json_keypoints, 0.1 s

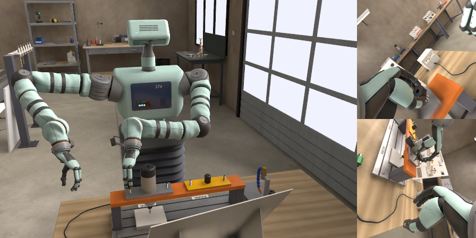R 452 -351 996, 24 -24 -94, 70 71 0, 42, tips 12 12 104, 18 67 106, 4 67 105. L 499 -149 1004, 17 -3 -98, -97 16 -17, 25, tips 13 -21 104, 18 -58 105, 3 -59 105. Base. Camera 1408 -175 1561, -92 21 -34, 22 97 -1
{"right": {"points": [423.0, -322.8, 1109.3, 430.5, -373.4, 996.4, 473.9, -329.3, 996.5], "thumb": [12.4, 12.1, 104.3], "index": [17.5, 66.6, 105.7], "middle": [3.8, 66.8, 105.5]}, "left": {"points": [478.9, -144.8, 1122.1, 477.5, -144.8, 1000.0, 521.5, -152.3, 1007.9], "thumb": [12.7, -20.6, 104.2], "index": [17.9, -58.3, 105.2], "middle": [2.7, -58.9, 105.1]}, "base": [0.0, 0.0, 0.000]}

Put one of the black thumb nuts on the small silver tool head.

{"right": {"points": [423.1, -322.7, 1109.3, 430.5, -373.3, 996.5, 474.0, -329.2, 996.5], "thumb": [12.2, 12.2, 104.3], "index": [18.0, 65.9, 105.7]}, "left": {"points": [478.6, -144.9, 1114.2, 484.5, -146.2, 993.4, 514.2, -151.2, 998.8], "thumb": [13.0, -29.5, 102.3], "index": [17.6, -53.6, 104.3], "middle": [2.9, -55.8, 104.1]}, "base": [0.1, 0.0, 0.000]}
